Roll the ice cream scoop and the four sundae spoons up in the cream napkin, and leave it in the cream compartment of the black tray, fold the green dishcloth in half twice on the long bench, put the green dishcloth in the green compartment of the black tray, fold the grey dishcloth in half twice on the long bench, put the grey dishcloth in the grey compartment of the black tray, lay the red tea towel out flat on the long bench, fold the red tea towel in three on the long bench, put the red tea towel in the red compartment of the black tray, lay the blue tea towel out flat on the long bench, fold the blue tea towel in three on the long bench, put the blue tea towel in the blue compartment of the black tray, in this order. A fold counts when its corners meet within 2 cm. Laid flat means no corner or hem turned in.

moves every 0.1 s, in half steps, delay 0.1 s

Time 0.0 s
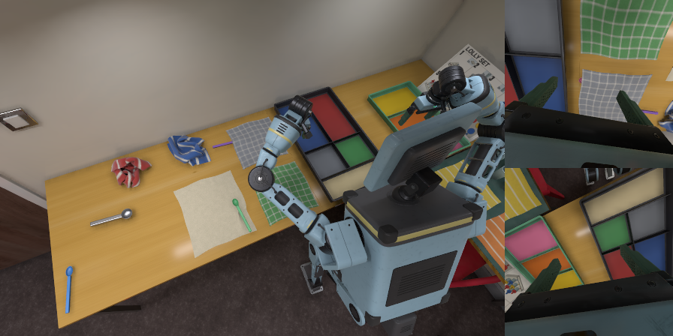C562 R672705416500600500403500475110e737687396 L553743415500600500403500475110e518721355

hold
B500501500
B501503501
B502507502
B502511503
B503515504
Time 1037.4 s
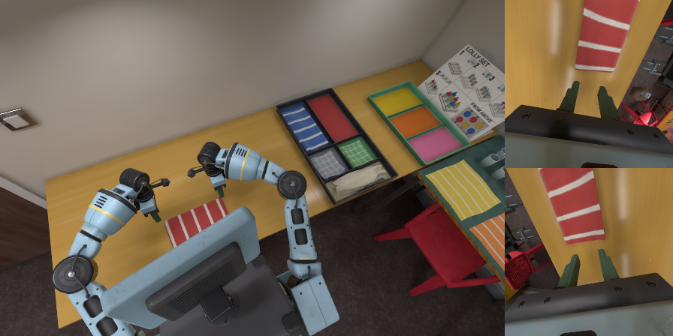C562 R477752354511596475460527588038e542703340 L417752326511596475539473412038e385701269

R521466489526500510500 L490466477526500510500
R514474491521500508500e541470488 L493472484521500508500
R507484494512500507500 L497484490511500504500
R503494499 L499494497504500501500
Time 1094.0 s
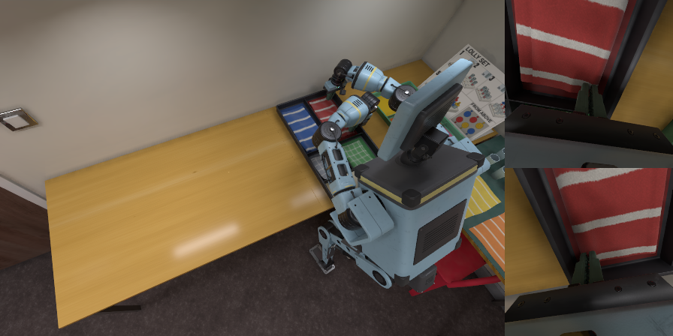C562 R619777509498600503409499459004e679718458 L642777456500600499591500541004e585718404

R493504497 L491502496
R493504497 L491502496
L493502497
R496502499 L496504499
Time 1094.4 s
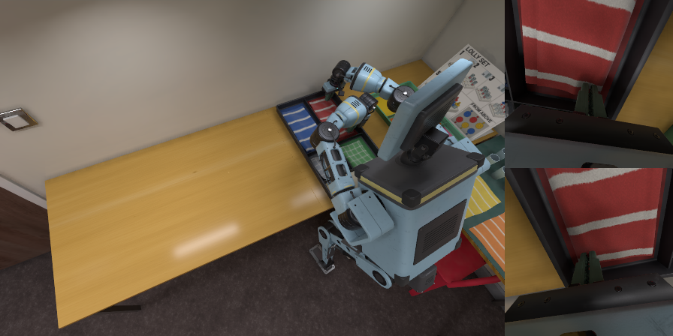C562 R617778508498600503409499459004e678719458 L640777455500600499591500541004e582718403

hold
R497504501 L500502500
R499502502
hold
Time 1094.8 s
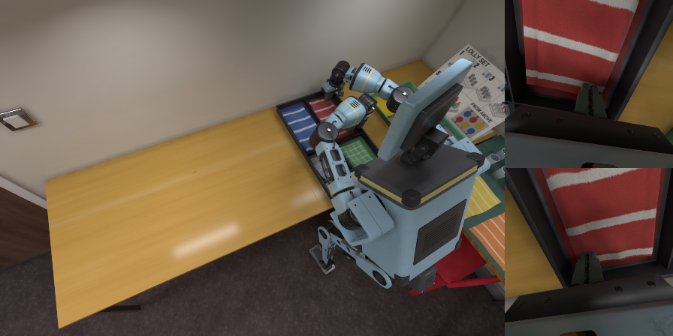C562 R617778508498600503409499459004e677719457 L639778455500600499591500541004e582718403

hold
R500502500 L500502500
R500504500 L500504500
R500506500 L500506500
R500506500 L500508500
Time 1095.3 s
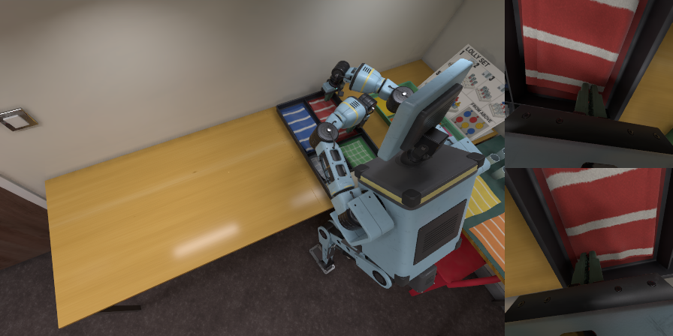C562 R617778508498600503409499459004e677719457 L639778455500600499591500541004e582719403

R500508500 L498508499
hold
L500508500
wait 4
R502508501 L504506501
R504508501 L506506502
R505506504 L509506504
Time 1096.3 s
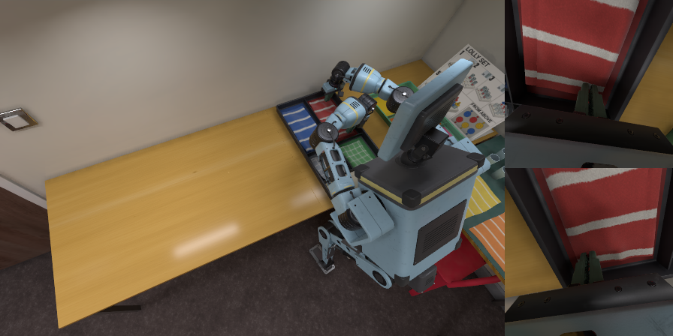C562 R617778508498600503409499459004e677720458 L639778455500600500591500541004e582719403

R507506505 L507506505
L505506504
L504506501
hold
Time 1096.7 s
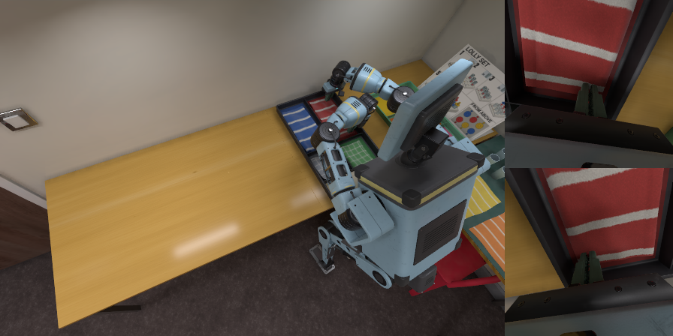C562 R617778509498600503409499459004e678720458 L641778455500600499591500541004e584719404

hold
R502498501 L502496501
R503486499501500498504 L502484501500500500504
R505468498 L502468501
R507456494501500498503 L501458496500500500503
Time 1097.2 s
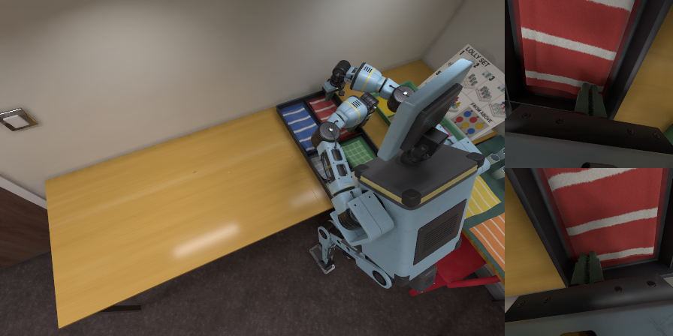C562 R618777509498600503409500459006e678719458 L641777456500600499591500541006e584718404

R512454492502504501500 L505458493500504500500
R515458489503508503500 L507462494500506500500
R519466490503508503500 L508468495500506500500
R516476491502504501500 L507478494500506500500
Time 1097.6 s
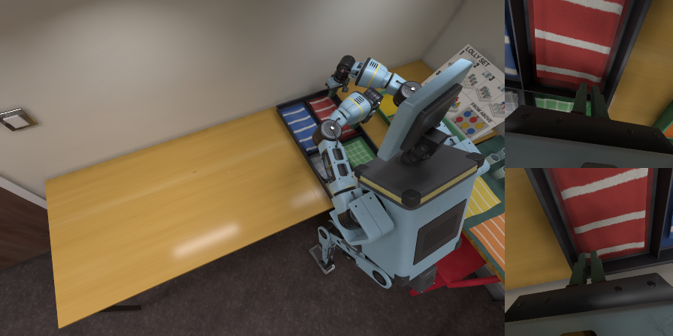C562 R620768507498600505408500462008e684712460 L642768455500600500592500539009e584713403

R508488495502502501500 L503488497
hold
hold
hold
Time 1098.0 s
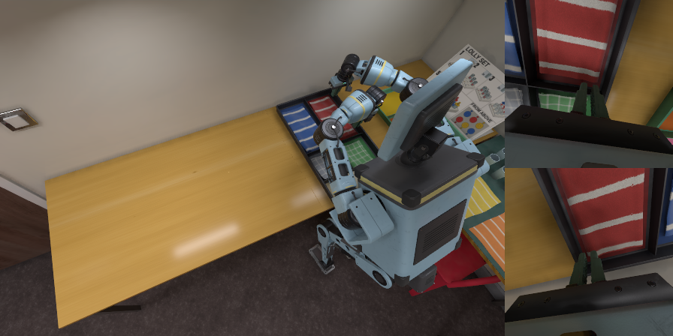C562 R622764506497600507407500464008e689709461 L643765454500600500593500536009e585712403

hold
B501505502
B501512506
B502520510
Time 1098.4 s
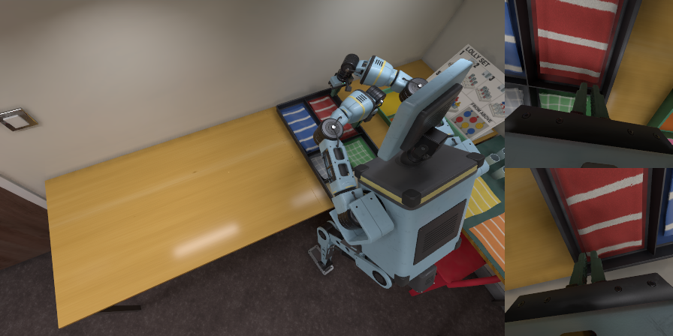C562 R621764505497600506407499463008e688710461 L642765453500600500593500536009e584712403

L494500498 B503526514
B503530516
B503531516
B503529514
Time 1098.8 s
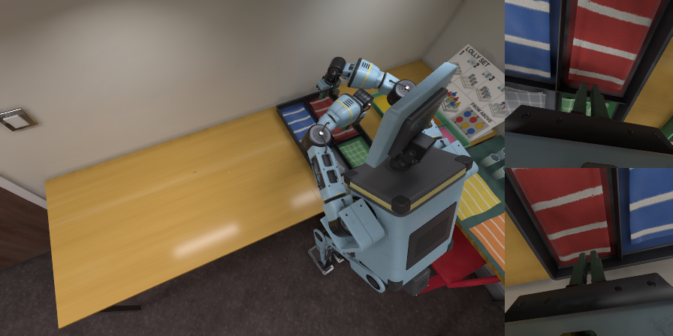C562 R602764498497600506409500459008e673710457 L625765448500600500591500540009e572712395

B502524512
B502518510
B501510506
hold
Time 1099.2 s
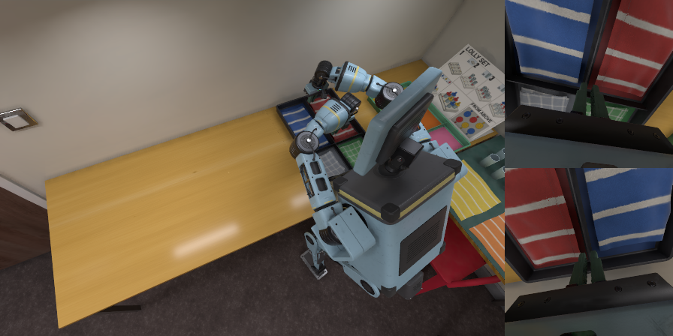C562 R587764492497600506410500456008e659710453 L612765442500600500590500544009e559712387

hold
B500500500
B500497497
B499490492
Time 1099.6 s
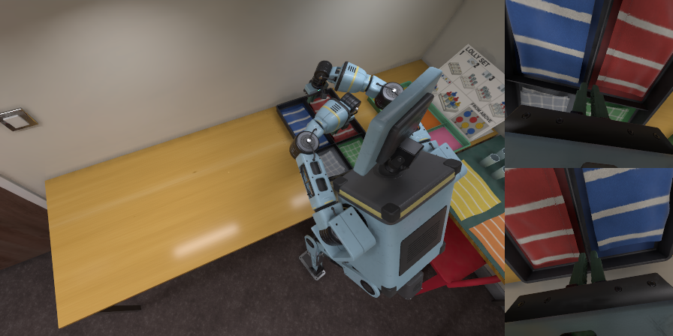C562 R588764492497600506410500456008e658710453 L613765442500600500590500544009e558712387

B498484487
B497483487
B498489492
hold
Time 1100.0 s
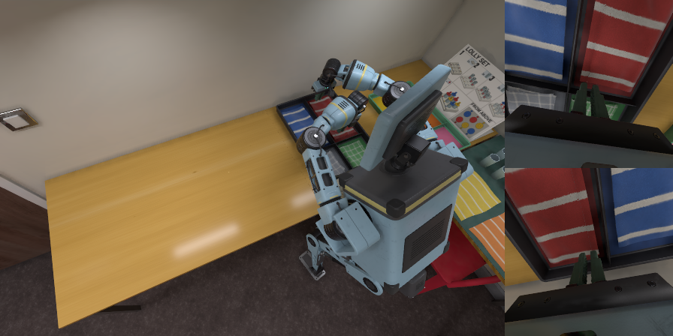C562 R600764497497600506409499460008e667710455 L623765446500600499591500540009e566712392

hold
hold
hold
hold
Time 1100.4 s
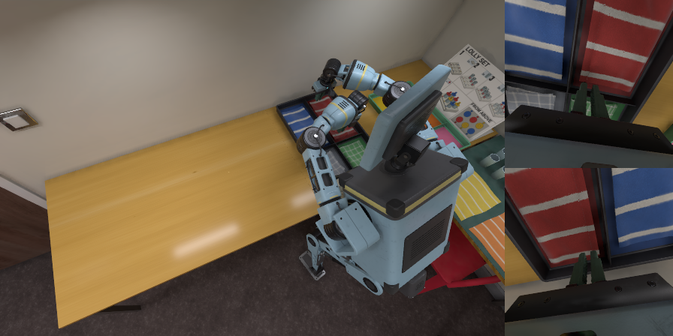C562 R599764497497600506409500459008e668710455 L622765446500600500591500541009e566712392

hold
hold
R497506501 L498506499
R494512504499500497500 L496512500501500498500
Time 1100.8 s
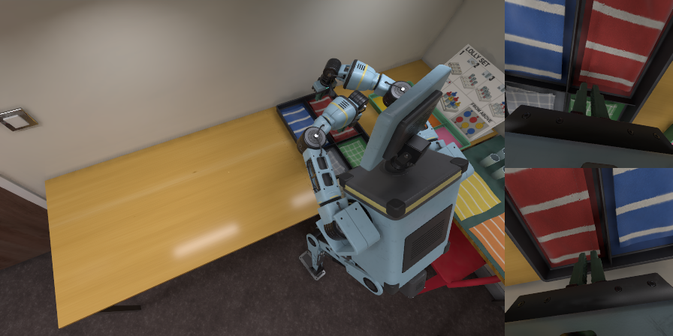C562 R599764497497600506409500459008e668710455 L622765446500600500591500540009e566712392

R490520505500500496500 L492518499501500496500
R486526503500500494500 L487522499501500496500
R485528505500500494500 L488524498501500496500
R485526505500500496500 L488524498501500496500
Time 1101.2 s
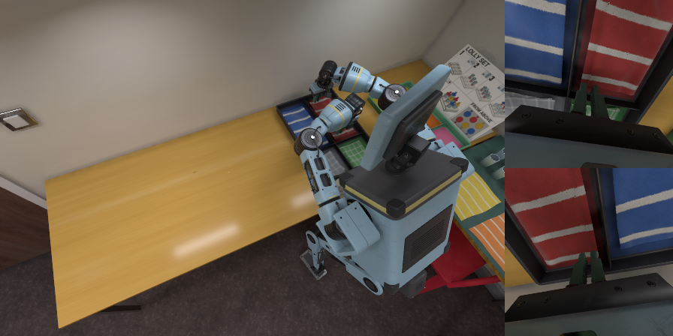C562 R597769498500600506409503459008e663712453 L620769446502600501591498540009e564714392

R488522504500500496500 L490520498501500496500
R490516503 L494514500501500496500
R496508500499500497500 L496508499
hold
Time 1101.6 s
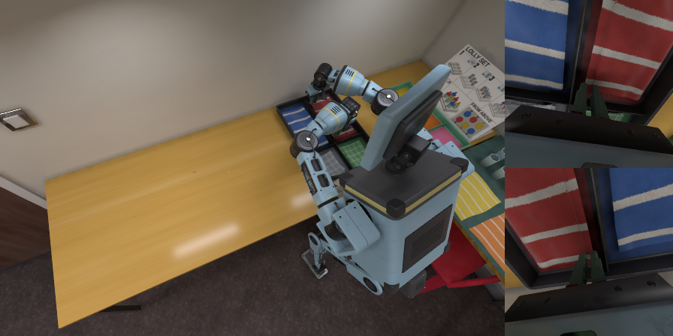C562 R594773498503600505409505459008e656716450 L618773445505600502591495541009e560717391

R500500500
hold
L500500500500500500505
R501502503 L501502503
R503504503 L505502504
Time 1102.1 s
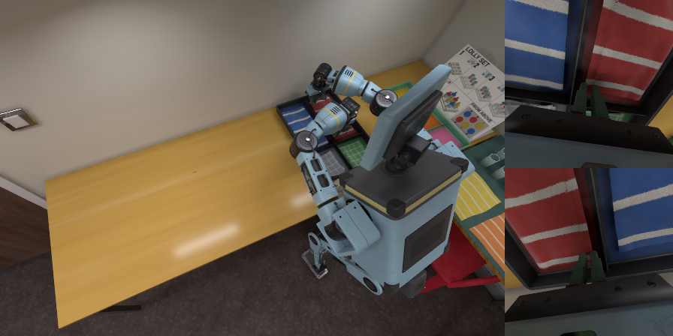C562 R594773498504600505409505459008e655717450 L618773445505600502591495541011e560717391

R503506503499500502500 L507506505499500502500
R504506501 L507508505
R502510501 L506510502
R500512500 L504512501
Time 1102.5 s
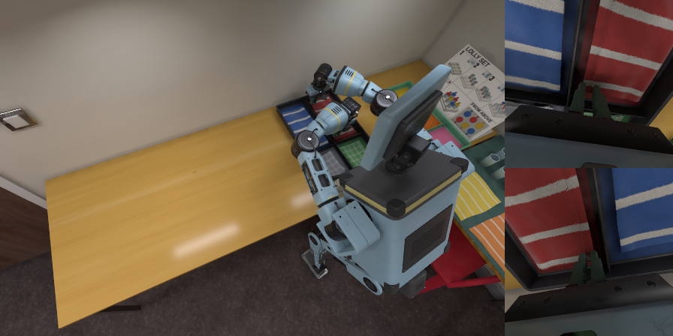C562 R595774499503600505409504459008e656717450 L620775446504600501591496541014e562718392

R501514498 L502514501500500500503
R503514497 L500512500
R503512499 L500510500500500500495
R502508501 L498508499
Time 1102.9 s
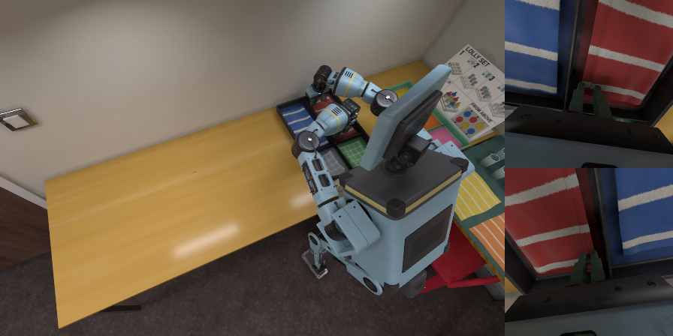C562 R595777499503600505409504459008e657719451 L620777446504600501591496541017e562719392

L498506499
R500502500
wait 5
R500504500 L500504500
hold
R500506500 L500506500
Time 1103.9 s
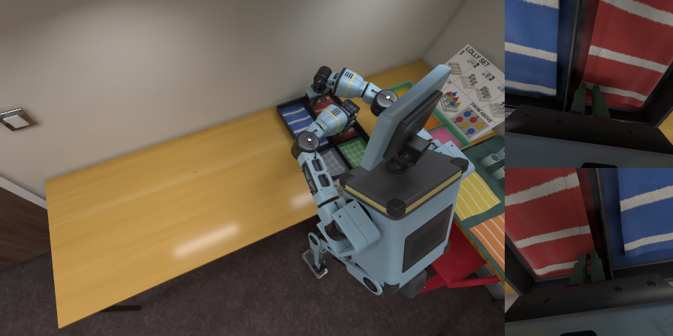C562 R596778499503600505409504459008e657719451 L620778446504600501591496541012e562720392

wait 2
R500506500498500499497 L500506500500500500497
R498506499 L498506499
R496506499 L496506499499500502497
R494506498500498500497 L494506498
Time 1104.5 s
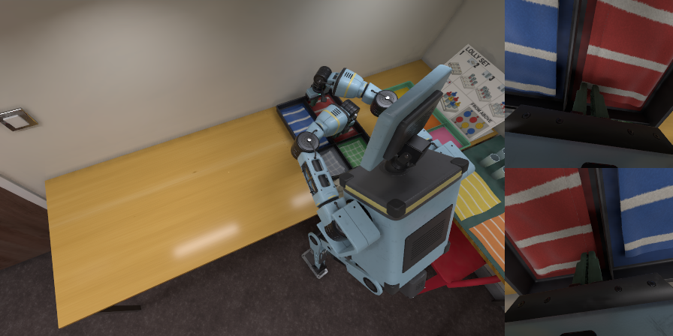C562 R596778499503600504409504460002e656719451 L620779446504600502591495541009e562720392

R494506498 L494506498500500500497
L494506498
L494506498
hold
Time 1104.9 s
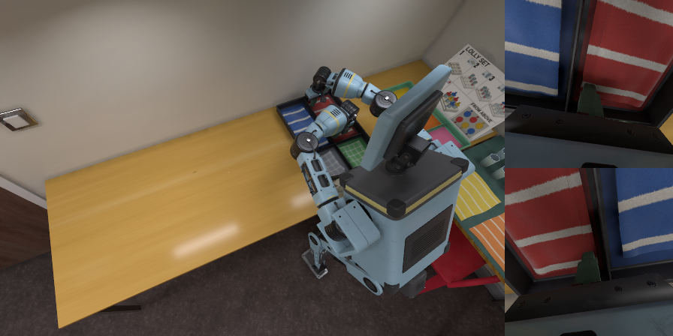C562 R595778498503600505409505459000e656719451 L619779446504600502591495541000e561720392

hold
hold
R499496502 L499496502
R497486501500502500514 L499486502497500501506
R496472500500502500506 L496472499
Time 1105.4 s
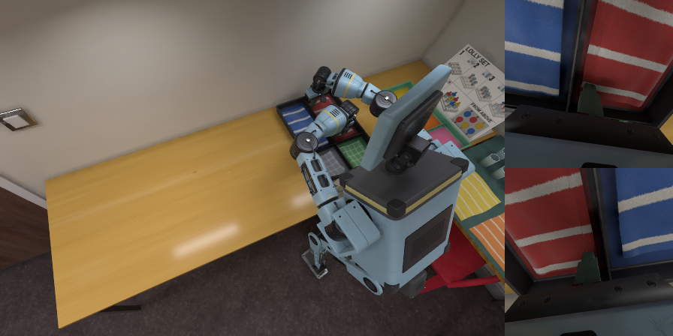C562 R595778498503600505409505459000e655719450 L619778445504600502591495541000e560720391

R494462500502500501510 L493460497500500500510
R487460499 L488458491
R482462497502500501519 L486462486500500500508
R479464498504500501500 L484464485
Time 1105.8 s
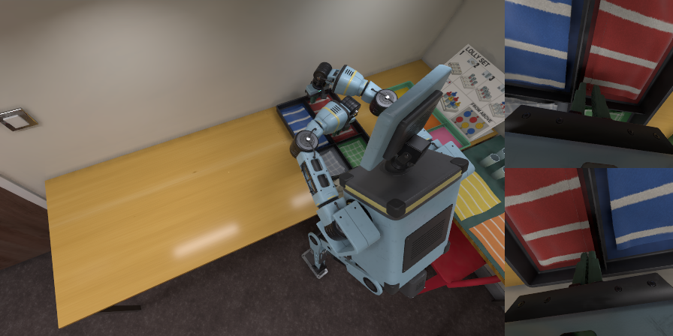C562 R593771499503600505409505459002e653716449 L618771445504600501591496541012e559716391

R480464501504500501523 L483462489500500500505
R482470502 L485470488
R486480499502500501500 L488480491
R492492499 L495490496
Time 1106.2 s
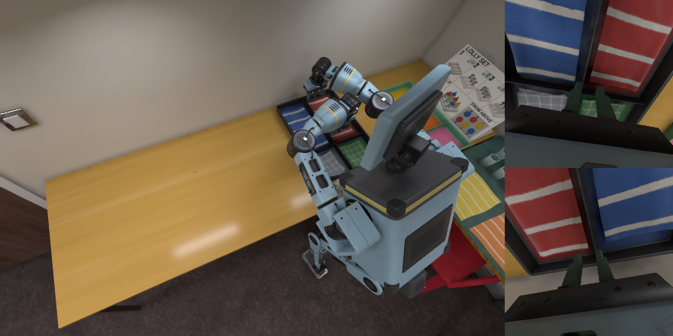C562 R589763498502600507409504459025e645715443 L614763442504600501591496541025e555712388

hold
hold
hold
R507498503 L495500502500506500500
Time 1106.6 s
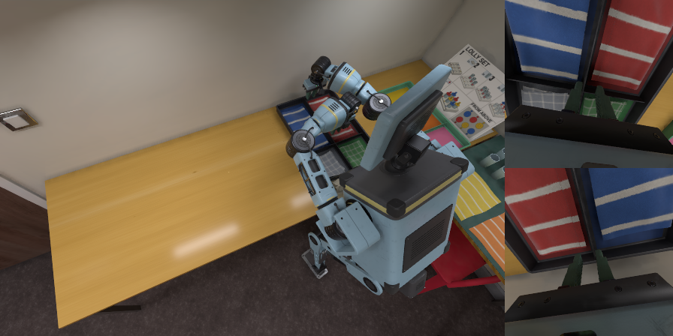C562 R588762498501600508409505459025e644714442 L614762441504600501591496541025e555711388

R519496507499500502505 L492500505500514500504
R529492513 L487500510499522502500
R535490514497500501500 L482500512499530502500
R538490513 L480500514501532503500
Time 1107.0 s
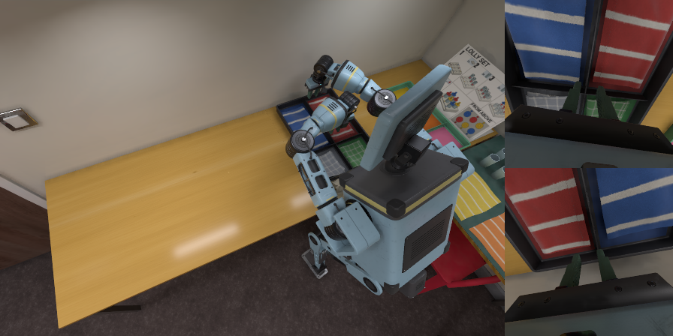C562 R592761500501600508409504459030e651712447 L612762442504600501595496532029e555711388

R540490513497500501500 L479500515501532503500
R542488512 L480500514499532504500
R543490510499500502500 L482500514499532504500
R541492511499500502500 L481500516501532503504
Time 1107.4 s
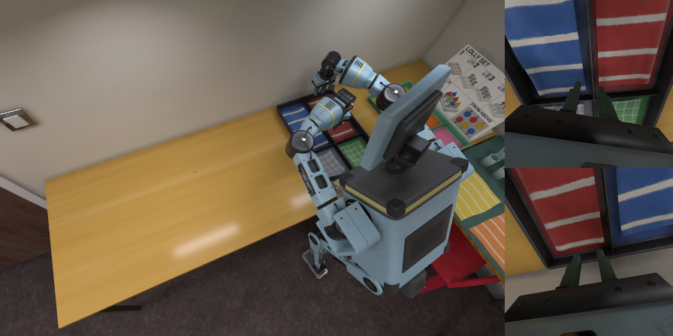C562 R600759503500600506409503459030e661710452 L607762445502600500600498508029e555712388

R534492511497500501504 L483500517501532503500
R523494507 L482500519499532502500
R515498506 L486502520500532500500
R513498505 L488502521500532500500
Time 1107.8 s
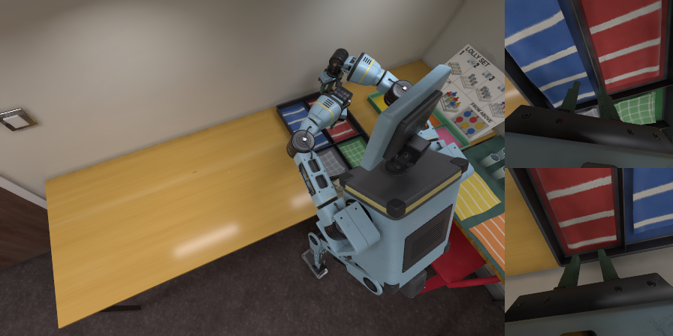C562 R608757505499600505409502459034e669708455 L604762449500600499599500483033e556713389

R512498502 L488504519500532500500
R514498501497500501500 L488504519500532500500
R514500501 L488506521502532501505
R514500503 L488506521502532501500
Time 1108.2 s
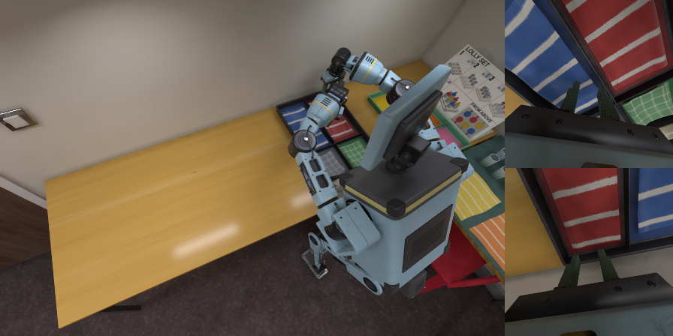C562 R610757505499600505409501459034e672708456 L601762453500600499591500460033e558714390

R512498502 L488506521500532500500
R513498501 L488504521500532500500
R514500501 L489504524500532500500
R516498504 L491504524500532500500
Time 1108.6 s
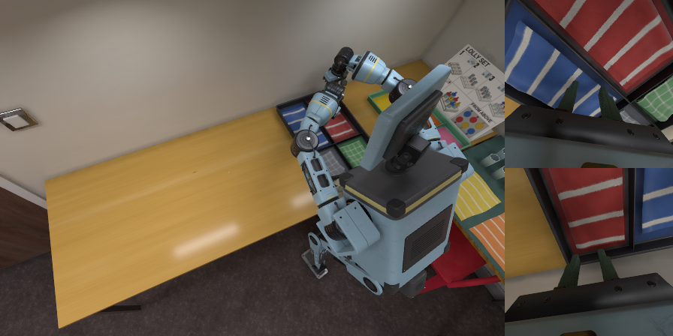C562 R613757506499600504409501459034e675707457 L598764458500600500579500439038e560715391

R513498505497500501505 L491504522500532500504
R512498502 L490504520502532501500
R513500501 L488508519502532501500
R514498503500500500497 L490518520500532500500
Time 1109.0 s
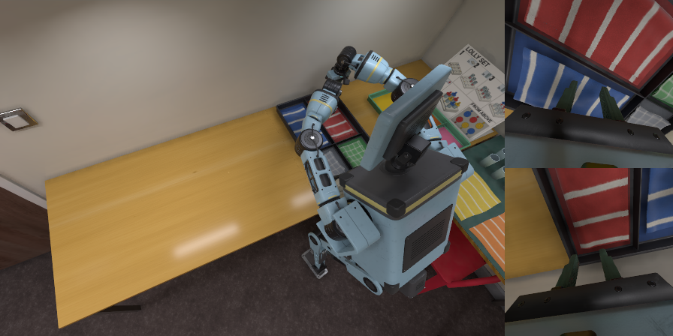C562 R616756507498600503409500459039e678707457 L596765463500600500562500421042e565716392

R513498505 L491528518500530500500
R509500504 L492534514500522500500
R506500502 L495530509500514500500
R503500503 L497520503500506500503
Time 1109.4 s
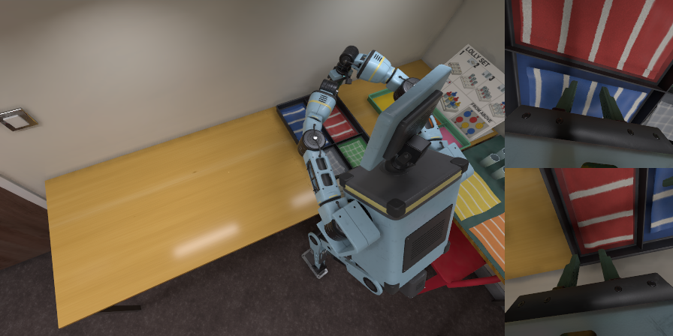C562 R619756507498600503409500459036e680707458 L594770466500600500544500410042e568719394

hold
L500500500502500501495
hold
L500500500500500500500
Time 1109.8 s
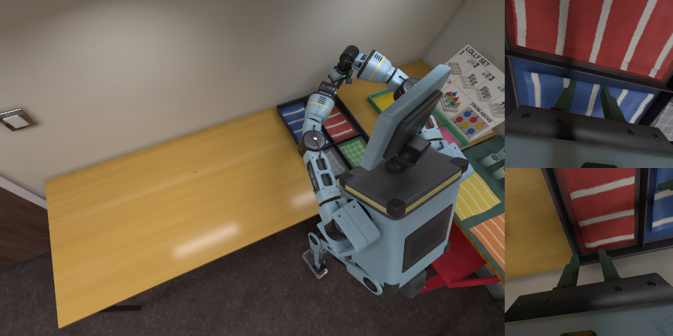C562 R619756508498600503409500459036e680707458 L594772467500600500541500409043e568720394

hold
hold
hold
L500504500
L500508500
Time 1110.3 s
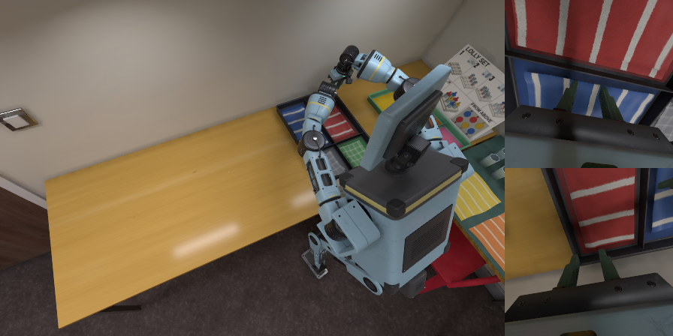C562 R619756508498600503409500459036e680707458 L594772467500600500541500409040e569720394

L500512500
L500516500
L498518499
L498518499
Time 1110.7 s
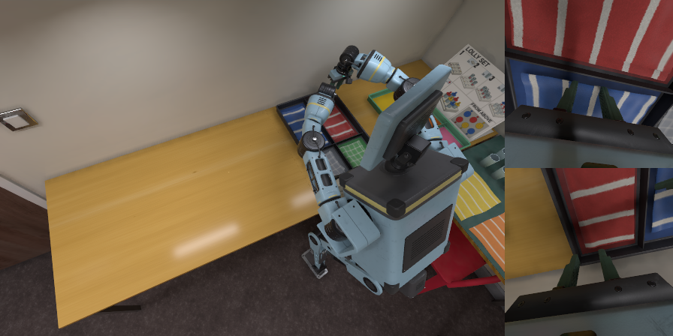C562 R619756508498600503409500459036e680707458 L594775467500600500541500409040e568722394

L500514500
L502512501
hold
hold
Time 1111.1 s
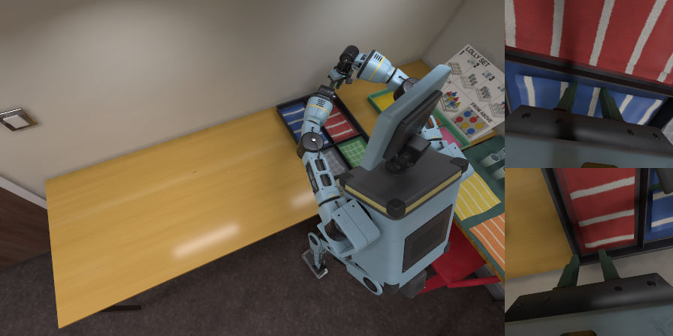C562 R619756508498600503409500459036e680707458 L593778467500600500541500409040e568723394

hold
L500502500
L500504500
L500508500
L500508500
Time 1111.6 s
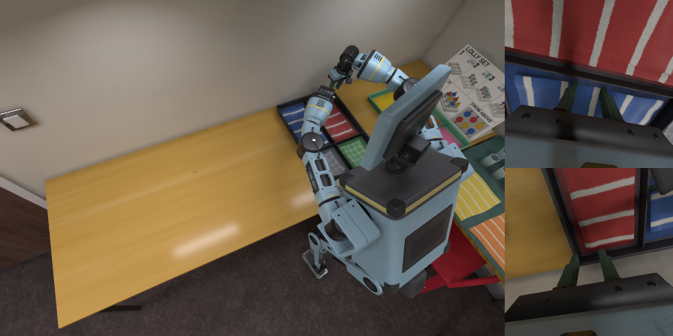C562 R619756508498600503409500459036e680707458 L594779467500600500541500409040e568724394

L500510500500500500493
hold
L500508500
hold
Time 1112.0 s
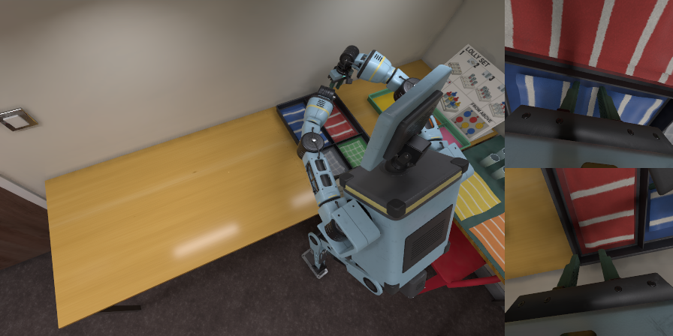C562 R619756508498600503409500459036e680707458 L594779467500600500541500409034e568724394

L498508499500500500493
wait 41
L500510500
hold
L500508500
hold
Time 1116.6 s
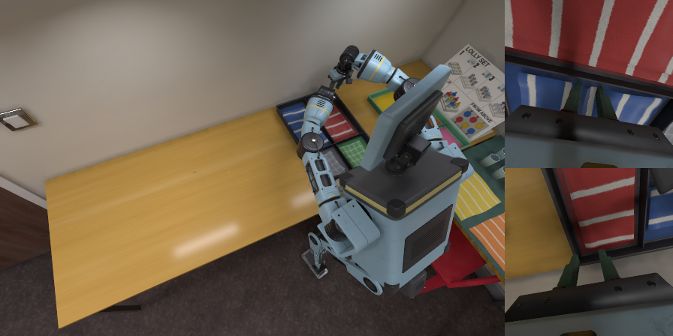C562 R619756508498600503409500459036e680707458 L594779467499600500541500409027e568724394

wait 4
L500508500498500499493
hold
hold
L500508500501500498504
hold
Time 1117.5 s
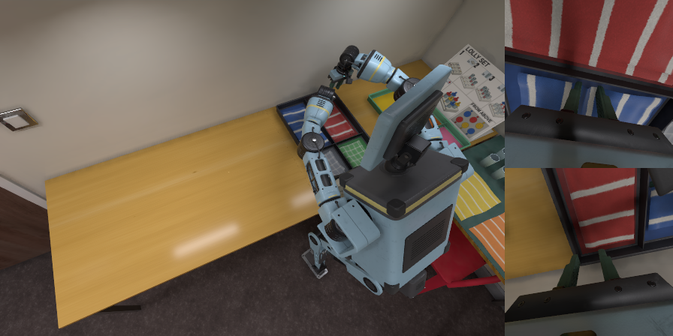C562 R619756508498600503409500459036e680707458 L594779467500600500541500409027e569724394

L500508500500500500497
hold
L500510500
L500508500500500500495
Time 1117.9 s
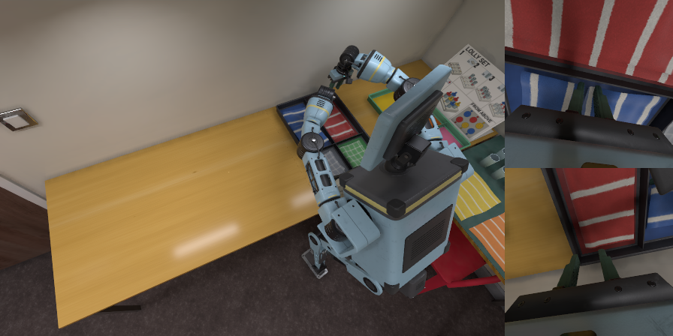C562 R619756508498600503409500459036e680707458 L594779467500600500541500409018e568724394

hold
hold
hold
L500508500500500500495
hold
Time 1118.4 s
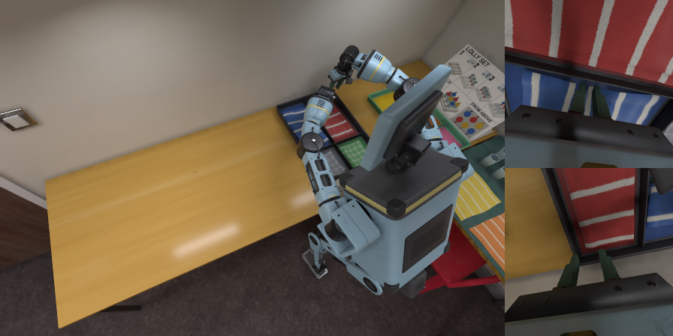C562 R619756508498600503409500459036e680707458 L594779467499600500541500409014e568724394

hold
hold
L500508500499500497496
hold
L500508500500500500497
